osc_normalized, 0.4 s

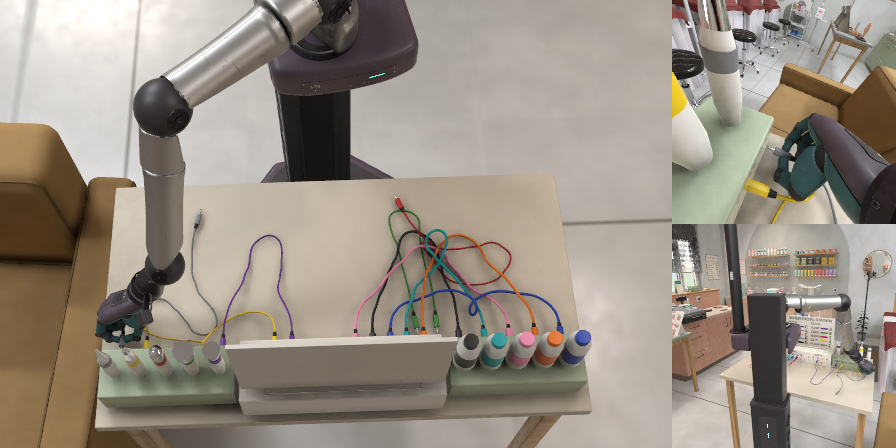R 435 -512 825, 36 -8 -93, -22 -98 0, 0, tips 18 36 106, 19 55 107, 7 45 62, -10 43 56, -22 42 51. Base. Camera 1122 -190 2581, -44 8 -90, 22 98 -1

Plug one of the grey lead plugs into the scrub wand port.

[0.045, -0.007, 0.022, 0.000, 0.000, 0.000, 0.99, 0.000, 0.000, 0.000, 0.000, 0.000, 0.000, 0.000, 0.000, 0.000, 0.000, 0.000, 0.000, 0.000, 0.000, 0.000, 0.000, 0.000, 0.000]
